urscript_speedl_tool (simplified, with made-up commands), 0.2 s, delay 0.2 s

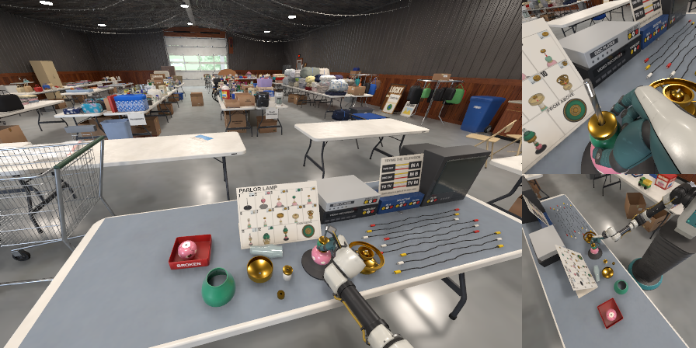R 268 658 602, -44 69 57, 79 -1 62, 30, tips 15 16 124, 15 76 125, 6 45 63, -10 43 56, -22 42 51. Base. Camera 1530, 0 47 88, 100 0 0

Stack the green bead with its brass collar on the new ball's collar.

speedl(in_tool([-0.002, 0.003, -0.007, 0.00, 0.00, 0.00]), a=5)
rq_move(178)
set_thumb([0.000, -0.073, 0.010])
set_index([-0.008, 0.074, 0.012])
set_middle([0.000, 0.000, 0.000])
set_ring([0.000, 0.000, 0.000])
set_little([0.000, 0.000, 0.000])
set_base([0.000, 0.000, 0.00])
